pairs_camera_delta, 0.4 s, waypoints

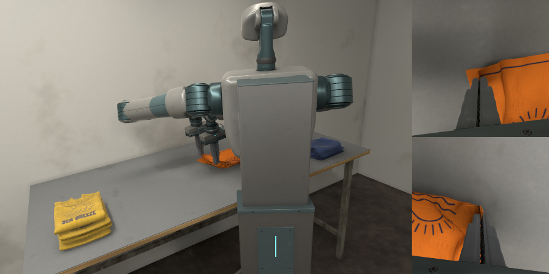R 54 125 1453, 14 92 37, -84 31 -45, 3. L -26 86 1577, 13 92 37, 84 -31 45, 1. Base. Camera 665, -8 -94 -34

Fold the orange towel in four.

R: position x=+0 y=+1 z=+0 grip=+2 | L: position x=-1 y=+1 z=+0 rotation rx=+0.2 ry=+0.1 rz=-0.3 grip=-1 | base forward=+0 left=+0 turn_left=+0.0
